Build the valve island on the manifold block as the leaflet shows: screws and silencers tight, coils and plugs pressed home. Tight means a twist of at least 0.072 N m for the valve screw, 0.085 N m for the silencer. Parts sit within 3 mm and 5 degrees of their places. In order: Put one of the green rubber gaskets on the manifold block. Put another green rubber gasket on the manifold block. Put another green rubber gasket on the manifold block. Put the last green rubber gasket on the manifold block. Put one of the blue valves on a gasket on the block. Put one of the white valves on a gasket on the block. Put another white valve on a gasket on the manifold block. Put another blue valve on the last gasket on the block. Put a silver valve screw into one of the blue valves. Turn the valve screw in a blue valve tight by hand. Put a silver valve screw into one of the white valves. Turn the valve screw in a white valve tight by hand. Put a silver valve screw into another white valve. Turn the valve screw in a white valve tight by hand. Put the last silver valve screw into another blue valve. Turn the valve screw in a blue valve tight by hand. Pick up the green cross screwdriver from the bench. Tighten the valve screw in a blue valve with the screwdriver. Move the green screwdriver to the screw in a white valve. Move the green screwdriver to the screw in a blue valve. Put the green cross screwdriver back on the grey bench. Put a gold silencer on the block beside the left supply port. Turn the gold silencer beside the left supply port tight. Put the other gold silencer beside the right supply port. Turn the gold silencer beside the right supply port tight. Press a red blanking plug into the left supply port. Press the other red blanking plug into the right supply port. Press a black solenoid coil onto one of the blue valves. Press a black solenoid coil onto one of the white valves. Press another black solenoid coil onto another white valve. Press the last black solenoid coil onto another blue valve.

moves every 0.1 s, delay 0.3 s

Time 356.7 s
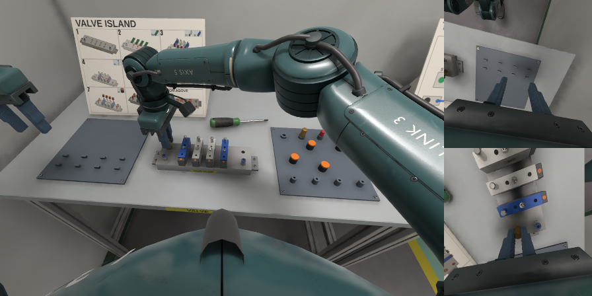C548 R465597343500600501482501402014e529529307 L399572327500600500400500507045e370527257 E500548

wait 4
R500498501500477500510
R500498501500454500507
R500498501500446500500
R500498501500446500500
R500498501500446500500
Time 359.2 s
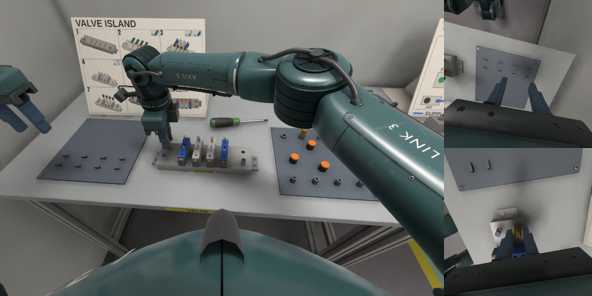C548 R465597343500600501488499599021e530535308 L399572327500600500400500507045e370527257 E500548

R500500500501445500500
R500500500501446500500
R500500500500446500500
R500500500500446500500
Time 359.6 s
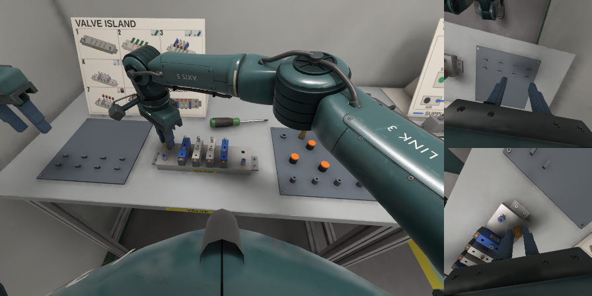C548 R464597343500600500419500559021e530536308 L399572327500600500400500507045e370527257 E500548

R500500500500446500500
R500500500500446500500
R500500500500449500500
R500500500500467500500
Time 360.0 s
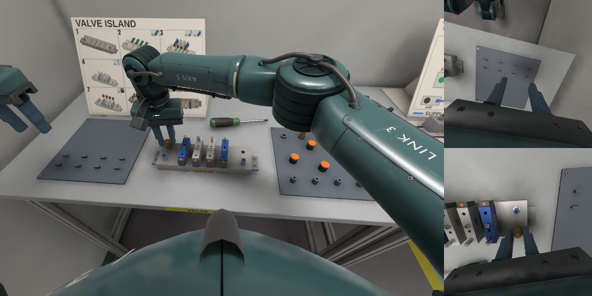C548 R464597343500600501402500480021e530536308 L399572327500600500400500507045e370527257 E500548

hold
hold
R500500500500500500487
hold
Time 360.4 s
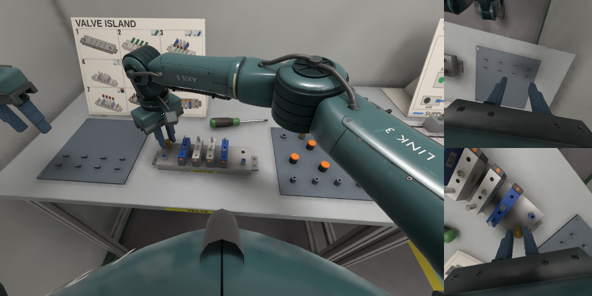C548 R465597343500600500437501423021e530537308 L399572327500600500400500507045e370527257 E500548

hold
hold
R500501500500504500500
R500501500500523500500
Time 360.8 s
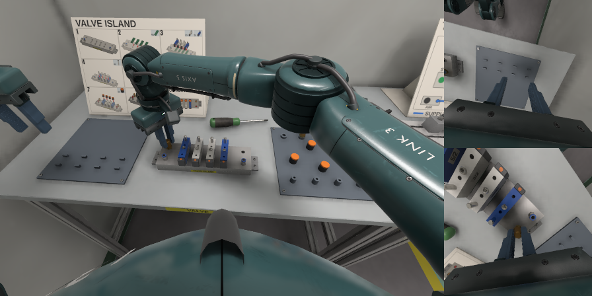C548 R464597343500600500438501422014e530537308 L399572327500600500400500507045e370527257 E500548

R500501500500544500500
R500501500500553500500
R500501500500554500500
R500501500500554500500
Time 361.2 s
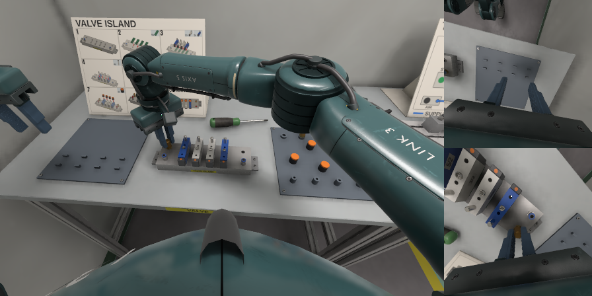C548 R464597343500600500427501432014e530537308 L399572327500600501400500507045e370527257 E500548

R500500500499554500500
R500500500499555500500
R500500500500555500500e499495500
R500500500500555500500 Le500499500
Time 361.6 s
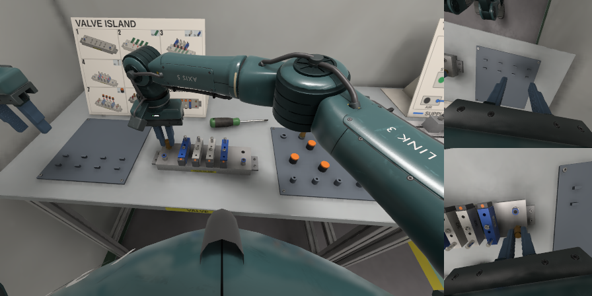C548 R464597343500600501400500506014e530536308 L399572327500600500400500507045e370527257 E500548

R500500500499555499500
R500500500499554500500
R500500500500555500500
R500500501500555499500
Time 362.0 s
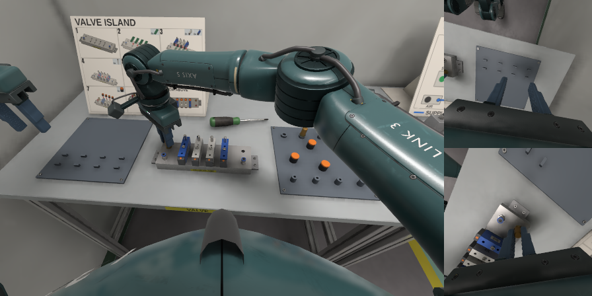C548 R465597343500600501437499578014e530534308 L399571327500600500400500507045e370527257 E500548

R500500501500555499500
R500500501500555500500
R500500501500555500500
R500500501500554500500
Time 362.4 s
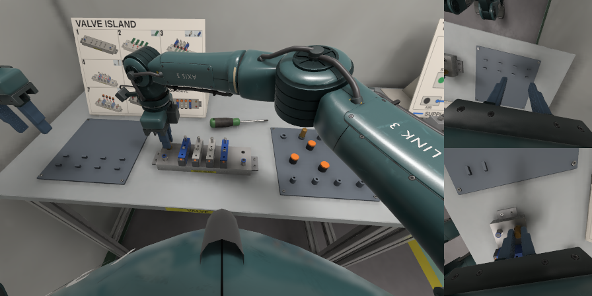C548 R465597343500600501515499599014e530534308 L399572327500600500400500507045e370527257 E500548

R500500501500554500500
R500500501500555499500
R500500501500555500500
R500500501500554500500
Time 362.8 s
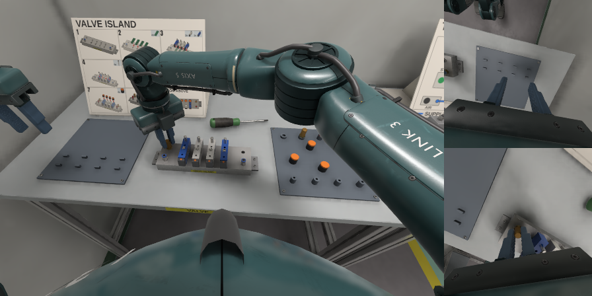C548 R465597343500600501583499556014e530533308 L399572327500600501400500507045e370527257 E500548

R500500501499555500500
R500500501499555500500
R500500501500555499500
R500500501500554499500
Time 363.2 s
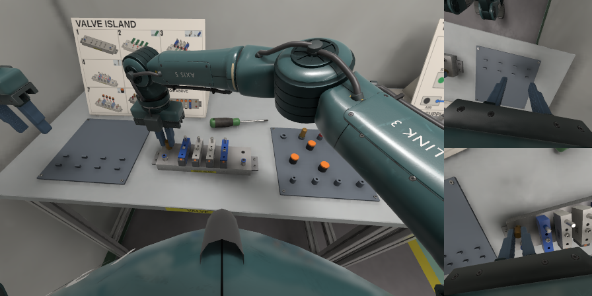C548 R465597343500600501597500477014e529532307 L399572327500600501400500507045e370527257 E500548

R500500501500555500500
R500500501500555500500
R500500501499551500500
R500500501500531500500
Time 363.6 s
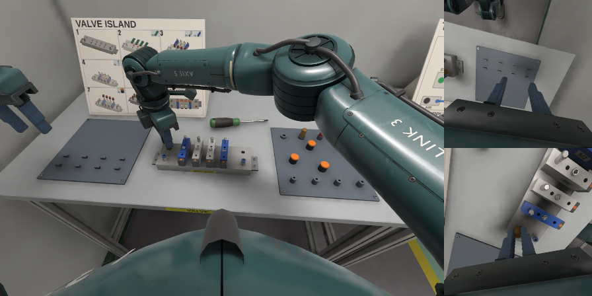C548 R464597343500600500549500413014e529531307 L399572327500600501400500507045e370527257 E500548

R500500501500511500500
hold
hold
R500500500500479500512
